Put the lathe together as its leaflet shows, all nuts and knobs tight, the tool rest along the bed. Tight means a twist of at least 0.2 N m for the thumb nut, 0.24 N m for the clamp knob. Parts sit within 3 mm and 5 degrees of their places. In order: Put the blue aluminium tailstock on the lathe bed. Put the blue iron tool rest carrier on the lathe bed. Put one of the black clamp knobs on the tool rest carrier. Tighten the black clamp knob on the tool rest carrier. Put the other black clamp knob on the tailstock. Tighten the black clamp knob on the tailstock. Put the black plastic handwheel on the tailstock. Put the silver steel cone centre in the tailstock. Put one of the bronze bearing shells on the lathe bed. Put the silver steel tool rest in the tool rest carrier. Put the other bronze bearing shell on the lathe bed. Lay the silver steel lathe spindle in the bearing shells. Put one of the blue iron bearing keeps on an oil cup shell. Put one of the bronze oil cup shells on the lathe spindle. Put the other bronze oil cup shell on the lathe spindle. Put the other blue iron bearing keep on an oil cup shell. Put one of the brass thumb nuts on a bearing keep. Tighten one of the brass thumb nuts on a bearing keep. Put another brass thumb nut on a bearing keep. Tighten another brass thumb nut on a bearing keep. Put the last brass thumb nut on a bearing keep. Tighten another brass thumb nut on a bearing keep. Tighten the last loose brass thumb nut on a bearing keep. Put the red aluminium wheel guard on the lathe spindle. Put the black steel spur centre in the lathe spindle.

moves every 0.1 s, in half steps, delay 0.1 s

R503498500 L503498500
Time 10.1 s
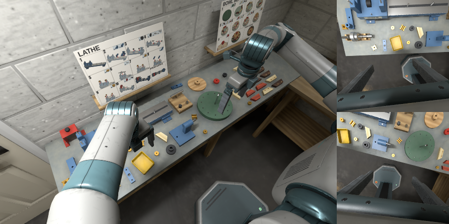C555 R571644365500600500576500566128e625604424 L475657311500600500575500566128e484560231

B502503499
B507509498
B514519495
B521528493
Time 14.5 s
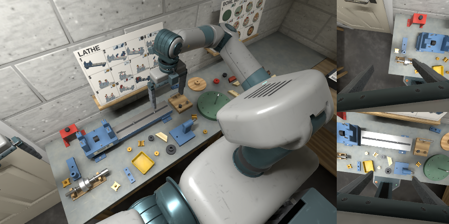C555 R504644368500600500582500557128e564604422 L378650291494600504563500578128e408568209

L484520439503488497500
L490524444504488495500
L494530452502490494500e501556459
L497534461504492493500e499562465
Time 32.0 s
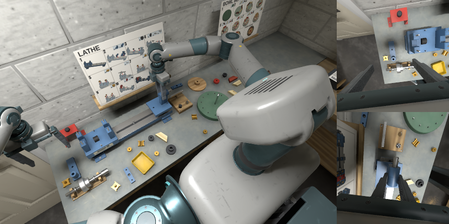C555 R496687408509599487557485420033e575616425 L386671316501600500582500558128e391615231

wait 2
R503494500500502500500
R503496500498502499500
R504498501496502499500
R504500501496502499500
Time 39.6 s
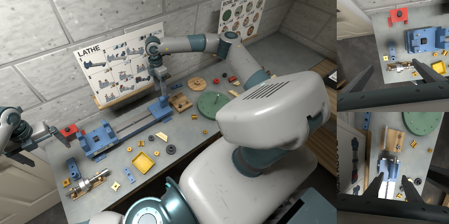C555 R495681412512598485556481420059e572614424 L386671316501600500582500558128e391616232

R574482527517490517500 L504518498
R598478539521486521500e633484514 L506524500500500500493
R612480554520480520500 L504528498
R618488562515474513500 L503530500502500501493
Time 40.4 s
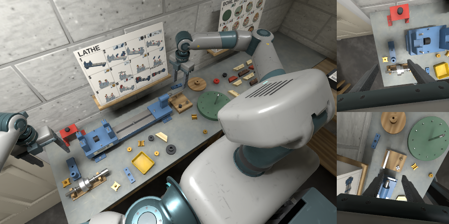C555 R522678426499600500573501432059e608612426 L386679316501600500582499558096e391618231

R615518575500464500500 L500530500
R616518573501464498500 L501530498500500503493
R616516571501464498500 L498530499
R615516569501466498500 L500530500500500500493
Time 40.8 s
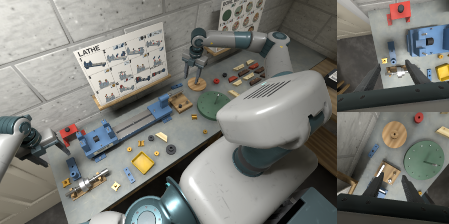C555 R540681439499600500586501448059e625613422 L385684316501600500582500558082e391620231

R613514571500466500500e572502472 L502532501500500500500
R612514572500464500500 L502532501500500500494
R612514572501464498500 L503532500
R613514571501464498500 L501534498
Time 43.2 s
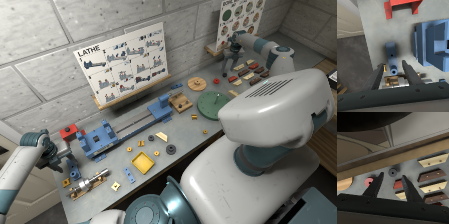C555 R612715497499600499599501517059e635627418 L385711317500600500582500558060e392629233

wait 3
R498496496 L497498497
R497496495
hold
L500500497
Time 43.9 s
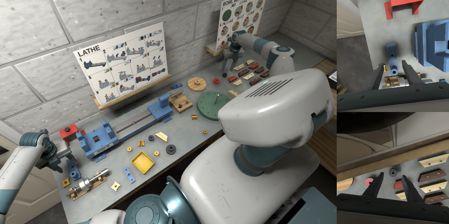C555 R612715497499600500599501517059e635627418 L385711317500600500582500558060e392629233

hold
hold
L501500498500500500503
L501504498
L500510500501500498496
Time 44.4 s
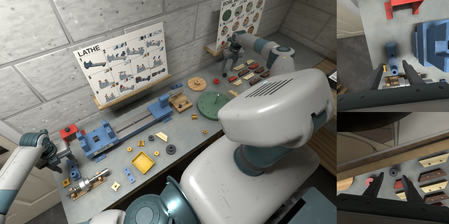C555 R612715497499600500599501517059e636627418 L385711317500600500582500558063e392629233

L500514500501500498493
L500514497
L501514498
L501514496
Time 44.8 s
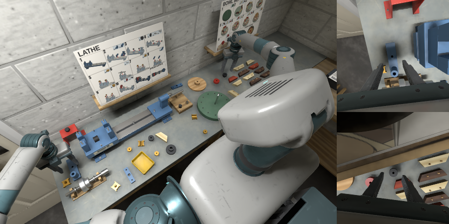C555 R612715497499600499599501517059e636627418 L385713317501600500582500558063e392629233

L501514498
L501512498
L501512498
L501514498
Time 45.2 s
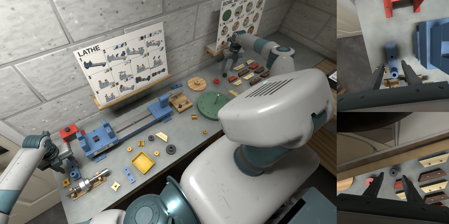C555 R612715497499600499599501517059e636627418 L385716317501600500582500558056e392630233

L500514497
L500514497502498501503
L500514497
L501514498500500500496
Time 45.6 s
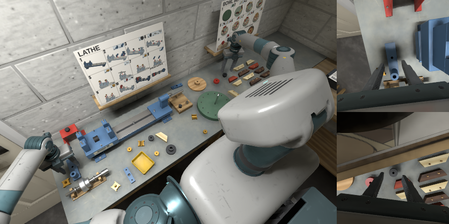C555 R612715497499600499599501517059e636627418 L385718317500600500581500558059e392631234

L501514498500500500500
L501514498
L501514498
L501514498
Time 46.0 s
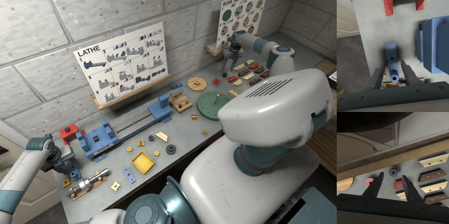C555 R612715497499600499599501517059e636627418 L385721317500600500581500558053e392632234

L501514498
L501514498500500500503
L500514500
L500514500500500500494
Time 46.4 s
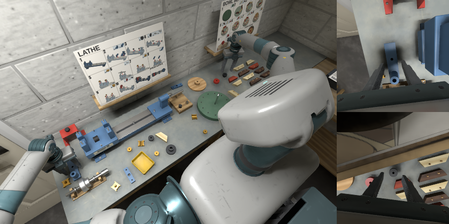C555 R612715497499600499599501517059e636627418 L385723317500600500581500558056e392633234

L498514499
L500514497
L500512497
L501510496
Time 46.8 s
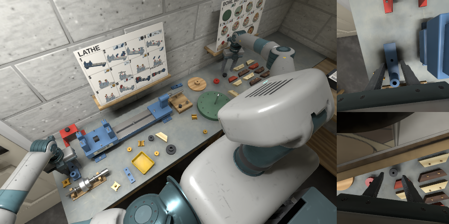C555 R612715497499600499599501517059e636627418 L385726317500600500581500558050e392635235

L500506497
hold
L501500498
hold
hold
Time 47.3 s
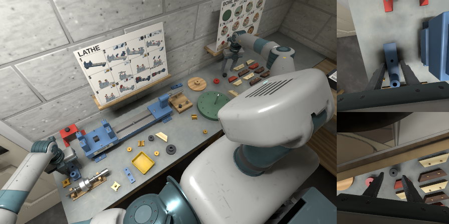C555 R612715497499600499599501517059e636627418 L385727317500600500581500558050e393635235

L501500498500500500460
L500500497500500500460
L500500497500500500460
L501498498500500500490
L501498498500500500490
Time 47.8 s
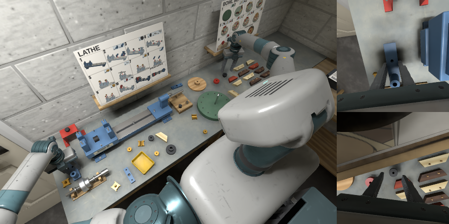C555 R612715497499600499599501517059e636627418 L385727317500600500581500558035e393635235

L501498498500500500490
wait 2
L503480497
L503458497
L501424496
R503496497 L504398493e495458485
L517386483
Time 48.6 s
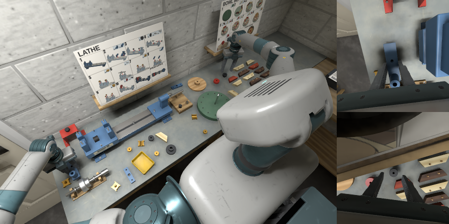C555 R611715497499600499599501517059e636627418 L385723317500600500581500559035e392633234

L535390472
L558410457
L574430448500502500500
L588448449
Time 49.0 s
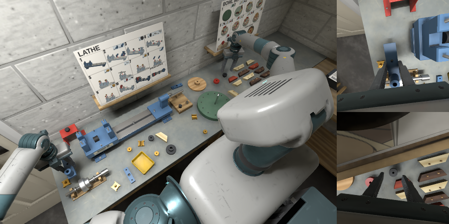C555 R612715497499600499599501517059e636627418 L389706313500600500581500558035e392626228

L596458459
L604468484
L607476510
L606486536e485514566
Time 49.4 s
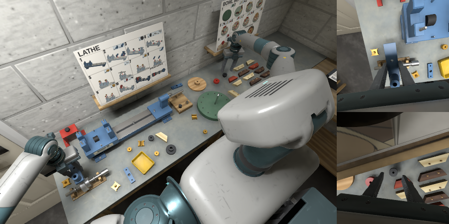C555 R612715497499600500599501517059e636627418 L404698306499600500582500558035e394623222

L603492552
L598494561
L597494565
L597494562
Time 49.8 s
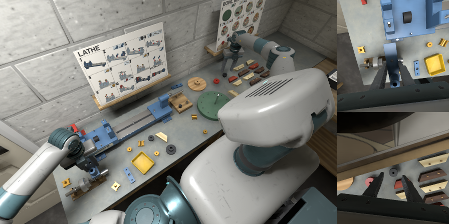C555 R612715497499600499599501517059e635627418 L421697314500600500582500558035e391626234

L597494562
L595494561e504524622
L596492564
L594494565501502498500
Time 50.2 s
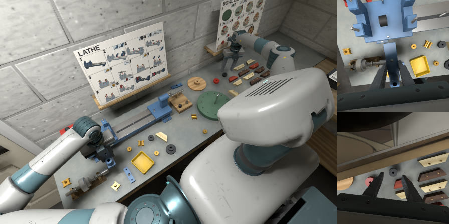C555 R612715497499600500599501517059e636627418 L437697324500600500582500558035e391631253

L592494571
L583498579
L572498585
L553500595
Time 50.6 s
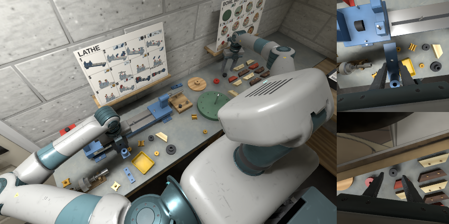C555 R612715497499600499599501517059e636627418 L452697336500600500582500557035e394635274

L537502601
L524502605e539502596
L519502606
L514502610
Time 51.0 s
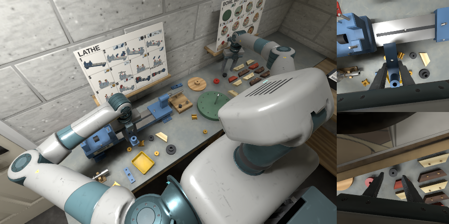C555 R612715497499600499599501517059e636627418 L459698353501600499582500557035e400638292

L510504608
L493512597
L480518578
L480524548
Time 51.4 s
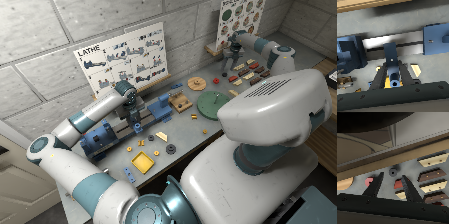C555 R612715497499600499599501517059e636627417 L461700371501600499582500557035e407638305

L486526522
L493518505
hold
hold
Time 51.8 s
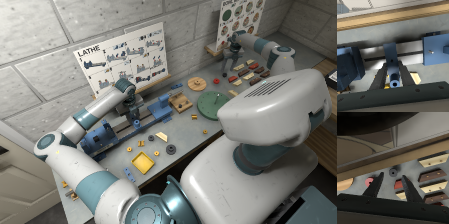C555 R612715497499600499599501517059e636627417 L458704378500600500582500557035e409640308

hold
hold
L497496497
L497500497500498500500
L497504497
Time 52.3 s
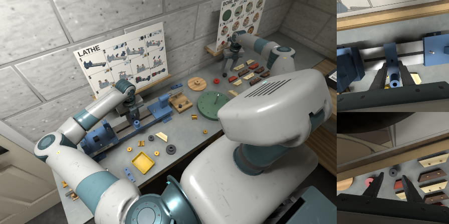C555 R612715497499600499599501517059e636627417 L458705378500600500582500557035e409640308

L498506499
L500508497500500503500
L500510497e505500504
L498510496
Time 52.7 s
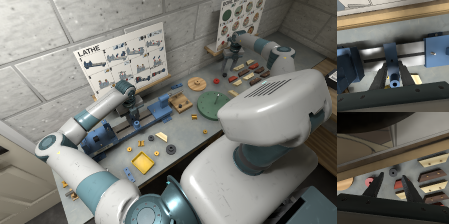C555 R612715497499600499599501517059e636627417 L458707378500600500582500558035e409641308

L498514496
L500494497
hold
hold
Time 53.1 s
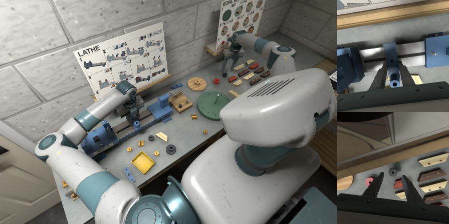C555 R612715497499600499599501517059e636627418 L458707378499600500582501558035e409640308

L500494497
hold
hold
hold
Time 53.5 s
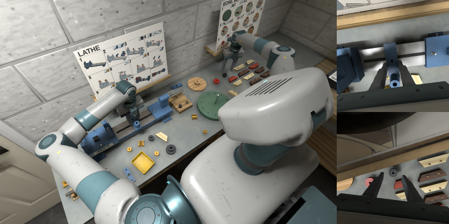C555 R612715497499600499599501517059e636627417 L458707378499600500582501558035e409640308

L498498496
L500500494
L500504494
L500506494
L501506496
L500506497
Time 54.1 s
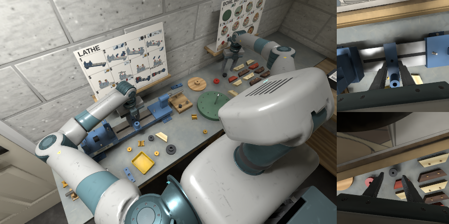C555 R612715497499600499599501517059e636627417 L458708378499600500582501558035e409641307

L501506496
L500504497
L500504497
L500504497
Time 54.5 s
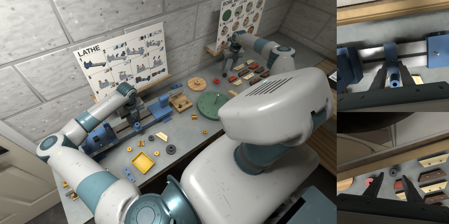C555 R612715497499600499599501517059e636627417 L458710377499600500582501558035e410642307

L498506496
L498506496
L500506497
L500506497
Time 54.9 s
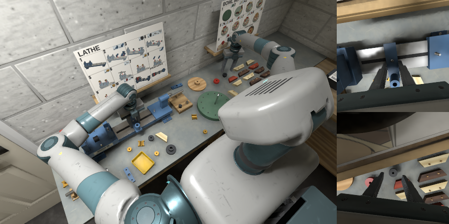C555 R612715497499600499599501517059e636627417 L458712377499600500582500558035e410643307

L500506497
L500506497
L501506496
L501506496
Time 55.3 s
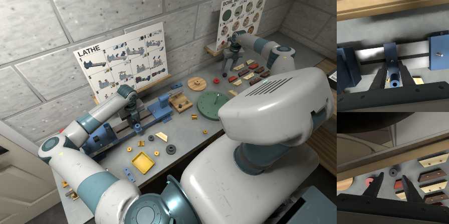C555 R612715497499600499599501517059e636627417 L458713377499600500582501558035e410644307

hold
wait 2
L500494497
hold
hold
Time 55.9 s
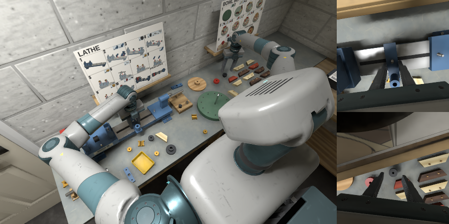C555 R612715497499600499599501517059e636627417 L458714377500600500582500558035e410645307

hold
hold
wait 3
L500498497500500500515
L500498497500500500514
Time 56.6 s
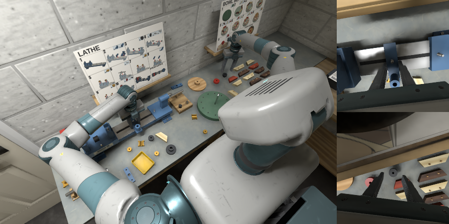C555 R612715497499600499599501517059e636627417 L458714377499600500582501558035e410645307

hold
hold
hold
hold
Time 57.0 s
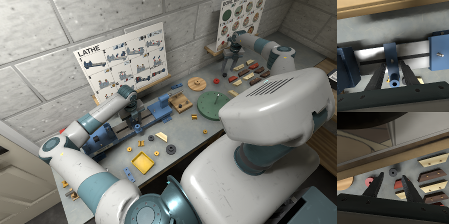C555 R612715497499600499599501517059e636627417 L458714377499600500582501558049e410645307

L500496497
L501486496
L501470496501500498500
L501442496
L502422494
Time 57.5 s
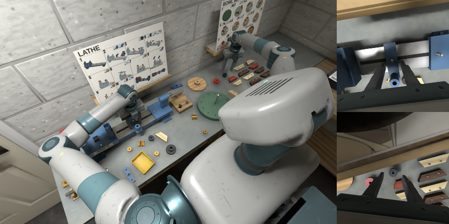C555 R612715497499600499599501517059e636627418 L458712377499600500582501558049e410644307

L510420488500508500500
L520434480500518500500
L529458475500528500500
L535474472500536500500
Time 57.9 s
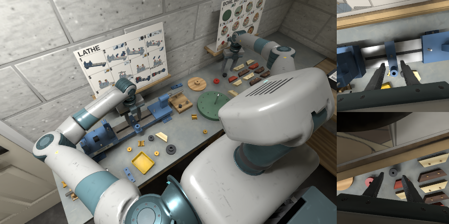C555 R612715497499600499599501517059e636627418 L460701376500600500584500555049e409638308

L540488471498540499500
L543494471498544499500
L544500470500544500500
L549502468500544500500
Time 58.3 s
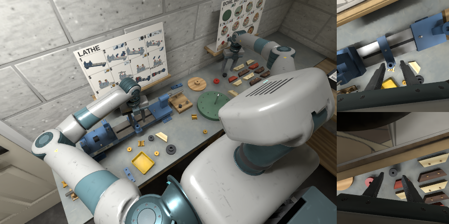C555 R612715497499600499599501517059e636627418 L466698372500600500593500536049e409637309

L549504468500544500500
L547506469500544500500e511500515
L542512473500544500500
L536520476500542500500
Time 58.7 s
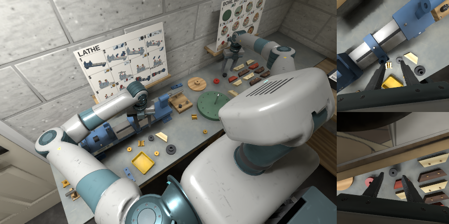C555 R612715497499600499599501517059e636627418 L474698367500600500599500511049e410637311

L532542478498540499500
L527564481498540499500
L517578486500536497500
L508578491501530498500
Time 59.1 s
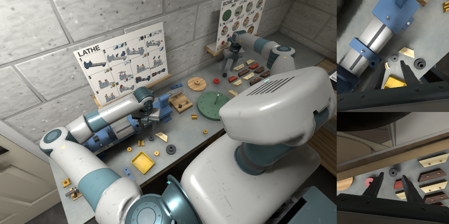C555 R612715497499600499599501517059e636627418 L479704364500600500599500487049e412640312

L501564493501522498500
L500546494502514501500
L500526497502508501500
hold
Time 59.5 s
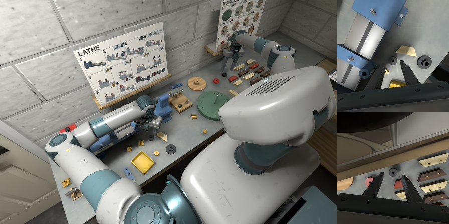C555 R612715497499600499599501517059e636627418 L480716363501600500596499473049e413646310

hold
L500498497
hold
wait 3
L500502497
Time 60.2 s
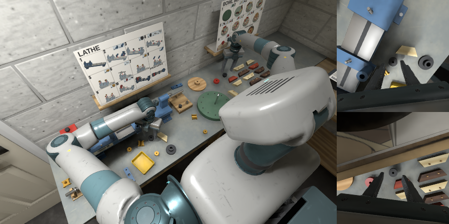C555 R612715497499600499599501517059e636627418 L481718363500600500596500471049e414647310

L500508500
L500514500500500500503
L501514498
L500514497
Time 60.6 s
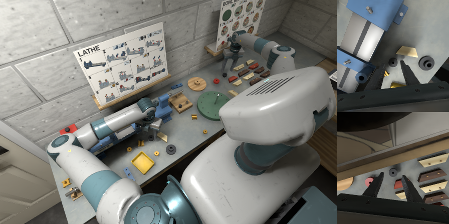C555 R612715497499600499599501517059e636627418 L481719363500600500596500471053e414648310

L500514497500500500495
L500514497
L500514497
L500514497
